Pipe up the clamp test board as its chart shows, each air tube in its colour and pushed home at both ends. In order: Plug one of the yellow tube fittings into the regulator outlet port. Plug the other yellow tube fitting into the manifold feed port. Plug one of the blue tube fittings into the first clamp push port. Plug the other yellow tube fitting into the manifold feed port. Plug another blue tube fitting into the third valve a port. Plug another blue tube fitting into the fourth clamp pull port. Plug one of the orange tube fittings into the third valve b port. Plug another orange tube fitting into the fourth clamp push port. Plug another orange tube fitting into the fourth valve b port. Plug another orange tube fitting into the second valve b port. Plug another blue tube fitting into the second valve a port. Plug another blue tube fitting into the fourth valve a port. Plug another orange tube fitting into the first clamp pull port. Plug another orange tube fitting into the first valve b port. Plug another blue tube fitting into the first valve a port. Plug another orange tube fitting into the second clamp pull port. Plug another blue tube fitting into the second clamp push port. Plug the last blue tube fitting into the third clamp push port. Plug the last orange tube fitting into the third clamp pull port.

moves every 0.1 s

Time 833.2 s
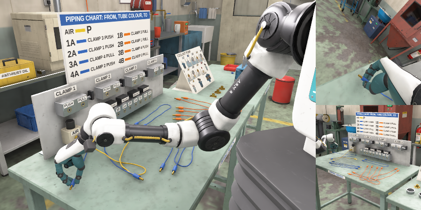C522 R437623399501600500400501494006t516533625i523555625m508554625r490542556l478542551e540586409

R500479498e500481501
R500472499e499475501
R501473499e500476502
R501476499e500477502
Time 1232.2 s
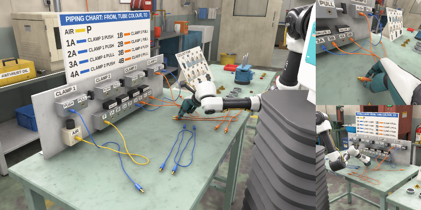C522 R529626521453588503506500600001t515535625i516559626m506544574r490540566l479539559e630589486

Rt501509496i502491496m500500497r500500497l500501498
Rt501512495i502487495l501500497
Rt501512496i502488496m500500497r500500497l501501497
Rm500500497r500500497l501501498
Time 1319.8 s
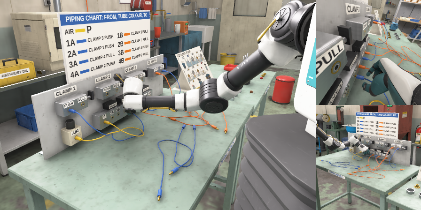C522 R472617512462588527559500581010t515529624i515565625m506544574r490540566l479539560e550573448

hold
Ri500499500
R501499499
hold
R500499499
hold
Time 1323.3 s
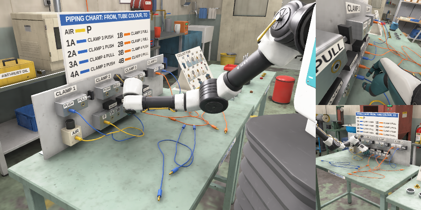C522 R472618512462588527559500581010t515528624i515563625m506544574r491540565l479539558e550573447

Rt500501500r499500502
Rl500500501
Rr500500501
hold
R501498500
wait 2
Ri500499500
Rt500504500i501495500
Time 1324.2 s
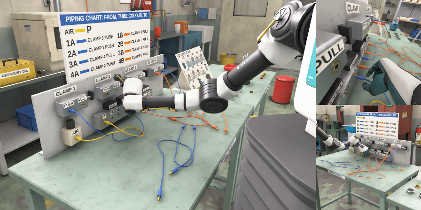C522 R472618512462588527559500581008t515530624i515563625m506544574r490540566l479539560e550573447

hold
Rt500504500i501495500
Rt500504500i500495500
Ri500495500
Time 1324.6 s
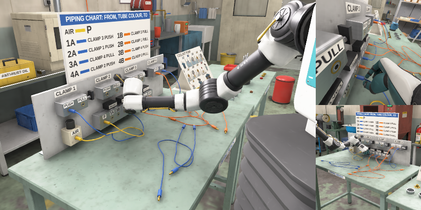C522 R472618512462588527559500581000t515536624i516556626m506544574r490540566l479539560e550573447

Rt499504500i500495500
Rt500504500i501495500
Rt500504500i501495499
Rt500505500i501494499
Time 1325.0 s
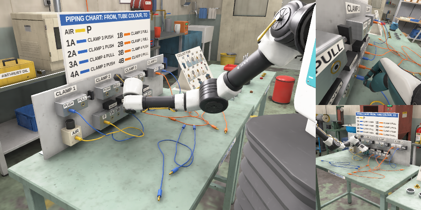C522 R472617512462588527559500581000t515538625i517553626m506544574r490540566l479539560e550573447

Rt500506500i501494498
Rt500507499
Rt500505499i500496499
Rt501518494i502486494m500500499r500500498l500500499
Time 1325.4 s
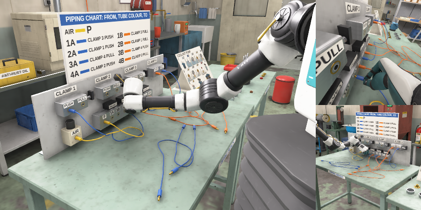C522 R472617512462588527559500581000t515539626i517551625m506544574r490540566l479539560e550573447

Rt503528489i505476488m500500497r500500497l500500497
Rt504534485i507469484l501500497
Rm500500497r500500497
Rm500500497r500500497l501501498
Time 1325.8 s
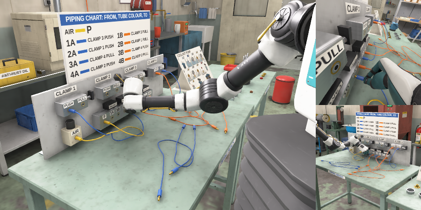C522 R472617512462588527559500581000t515542625i517550625m506544570r490540562l479539557e550573448

Ri506470483m500500497l500500498
R500499500m500500497r500500497l500500498
R499499500m500500497r500500497l500500498
R498498500t503530487i506472485m500500497l500501498
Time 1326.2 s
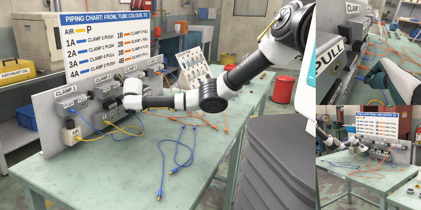C522 R472617513462588527559500581000t515542625i517551625m506544567r491540559l479540554e550573447

R496498500t503531486i506471484m500500497r500501498l500501498
R495499501t503532485i506469483m500500497l500501498
R495499501m500501498r499501498
R494498501r499501499l500501499
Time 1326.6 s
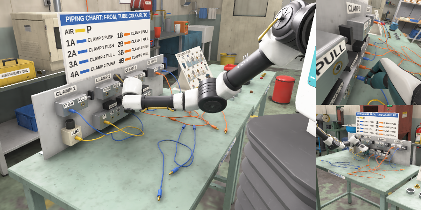C522 R471617513463589527559500581000t515542625i517551626m506544563r490541557l478541552e548572447

R493499502l500501499
R493499502r500502499
hold
R493499502
hold
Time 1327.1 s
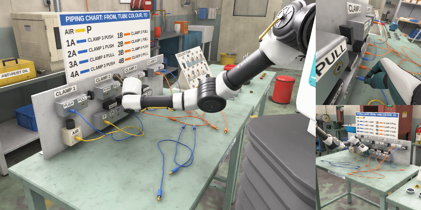C522 R471617513463589527559500581000t515542625i517551626m506545563r490543556l478542551e547572446

hold
R492498502
R491498502
R490498503
R489498503
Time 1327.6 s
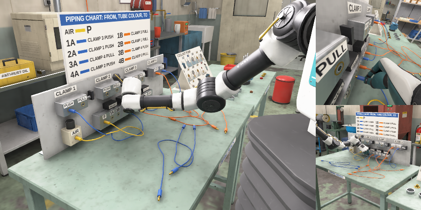C522 R471617513463589527559500581000t515542625i517551626m506545563r490543556l478542551e546572446

R488498504
R488499504
hold
hold
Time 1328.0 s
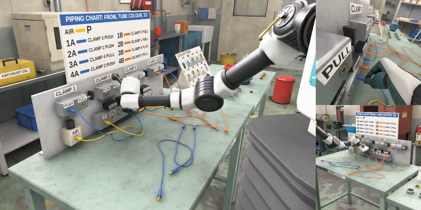C522 R470617514463589527559500580000t515543625i517551626m506545563r490543556l478542551e545571446

hold
R494499501
R496499500
R497499499
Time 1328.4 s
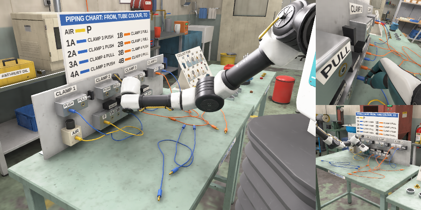C522 R470617514463589527559500581000t515542625i517551626m506545563r490543556l478542551e546571446

R499499498
R500499497
R501500497
R502500497
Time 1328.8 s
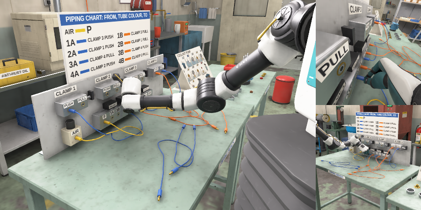C522 R470617513462588527559500581000t515542625i517551626m506545563r490543556l478542551e548572447

R502500497
R503500497
R504499497
hold
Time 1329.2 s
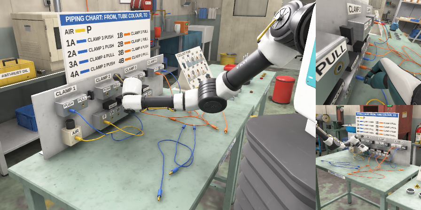C522 R471617513462588527559500581000t515542625i517551626m506545563r490543556l478542551e549573447

R503500497
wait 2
Rt503528488i505473486r500500501l500500501
Rt501511494i502489494m500499504r500499502
Rt500492499i499508500m500500506r500498505l501499504
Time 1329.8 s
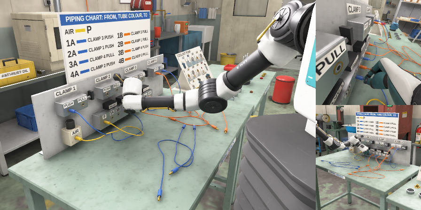C522 R471617513462588527559500581000t516541625i517552626m506544565r490542557l478542552e549573447

Rt499486499i497518501m500498508r500498508l501498505
Rt499484499i497517500m500499507r500499507
Rt499488500i498514499m500500505
Rt500496500i500503499m500500502r500500502l500500502
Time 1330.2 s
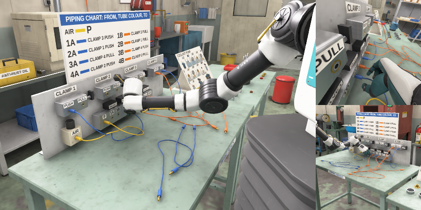C522 R472618512462588527559500581014t515527624i515568625m506543573r490540565l479540556e550573447

Ri500499500m500500501
Rl500500502
R500497499i500498500
R501494499l500499501
R503490498l500499501
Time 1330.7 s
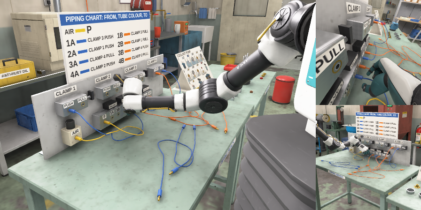C522 R471617512462588527559500581014t515526624i515568625m506543574r490540566l479540559e550573447

R507485497i500499500
R510481494
R514479491
R518478489
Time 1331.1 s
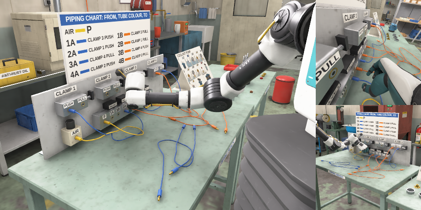C522 R475611510462588527559500581014t515526624i515567625m506543574r490540566l478539559e555573451

R516482491
R509490494
hold
R500499499
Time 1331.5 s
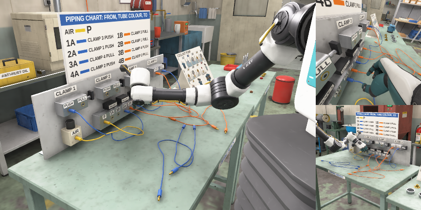C522 R479607508462588527559500581014t515526624i515567625m506543574r490540566l478539559e561573455

hold
hold
hold
B500501497
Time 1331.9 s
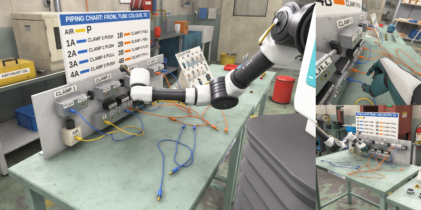C522 R479607508462588527559500581014t515526624i515567625m506543574r490540566l478539559e561573455

B501503488
B501506475
B502509463
B502511452
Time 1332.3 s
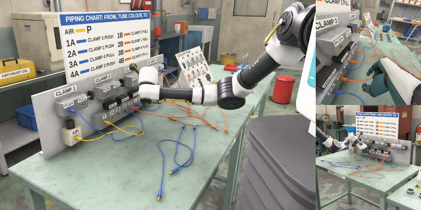C522 R492607515465588530566500575014t515526624i515567625m506543574r490540566l478539559e567573455

B503513442
B504515434
B504517429
R500498499 B504517426
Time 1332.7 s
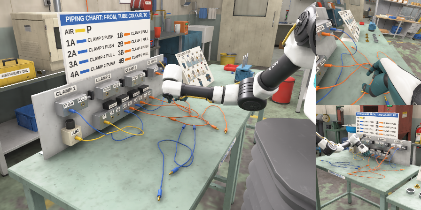C522 R521607525470588536578500563014t515526624i515567625m506543574r490540566l478539559e585573452

B504517426
B504517428
B503516433
B503514439
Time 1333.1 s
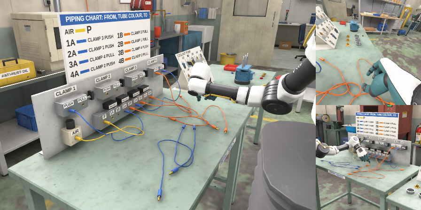C522 R561607530480588542591500542014t515526624i515567625m506543574r490540566l478539559e604573445

B503512447
B502510458
B501507470
B501504482
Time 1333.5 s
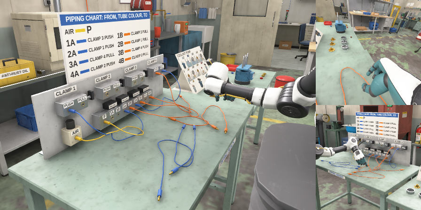C522 R581607529485588544595500531014t515526624i515567625m506543574r490540566l478539559e615573438

hold
hold
hold
hold
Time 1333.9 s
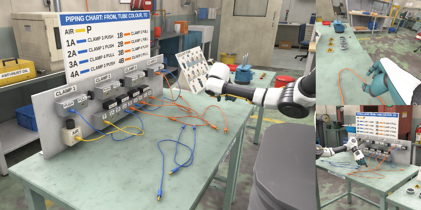C522 R582607529485588544595500531014t515526624i515567625m506543574r490540566l478539559e616573438

hold
hold
hold
hold
R491499493500501500500
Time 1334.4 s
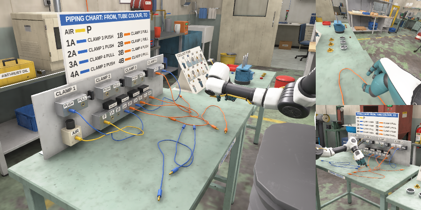C522 R582607529485588544595500531014t515526624i515567625m506543574r490540566l478539559e616573438

R482500485500503500500
R473501478500505500500
R469503474500507500500
R466505472500509500500
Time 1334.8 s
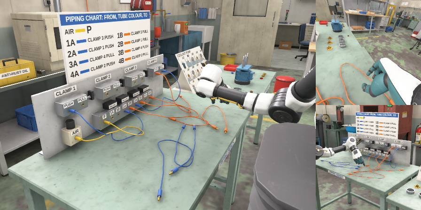C522 R572608521488588545597501524014t515526624i515567625m506543574r490540566l478539559e605577433

R465506471500511500500
R465507471500511500500
R465509470500510500500
R467510471500510500500
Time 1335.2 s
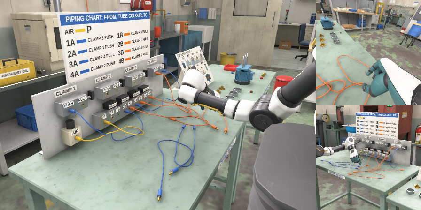C522 R558611509495589546600500510014t515526624i515567625m506543574r490540566l478539559e587580426

R468512472500509500500
R473514476501507500500
R479517480500504500500
R487517486
